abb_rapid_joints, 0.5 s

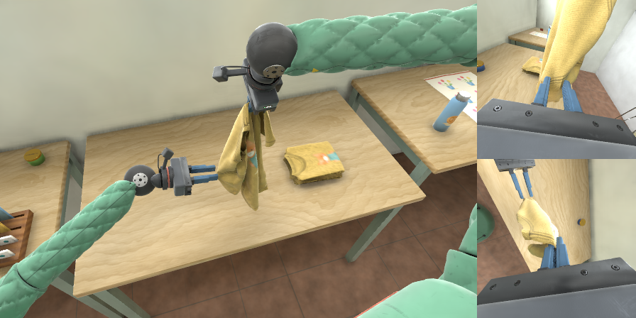R joints 134 38 -103 120 -78 82 -11, 643 -65 1291, 43 0 -90, 90 1 43, 3. L joints 55 53 -59 121 127 -37 -53, 653 47 1049, 0 -98 -19, -100 0 0, 25. Torso joints 635. Base. Camera 139 112 1725, 62 -18 -77, -28 -96 0
T_ROB_R: MoveAbsJ [133.7,38.1,-102.8,120.0,-78.5,81.6,-10.9], vmax, fine, tool0;
T_ROB_R: g_MoveTo 2.6;
T_ROB_L: MoveAbsJ [55.5,53.4,-58.8,120.7,126.9,-37.4,-53.1], vmax, fine, tool0;
T_ROB_L: g_MoveTo 24.9;
Set_torso [634.5];
Set_base [0.0,0.0,0.0];

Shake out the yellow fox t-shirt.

T_ROB_R: MoveAbsJ [133.7,38.0,-102.8,120.0,-78.5,81.6,-10.8], vmax, fine, tool0;
T_ROB_R: g_MoveTo 0.0;
T_ROB_L: MoveAbsJ [54.9,54.5,-57.9,120.7,127.9,-38.4,-54.3], vmax, fine, tool0;
T_ROB_L: g_MoveTo 79.0;
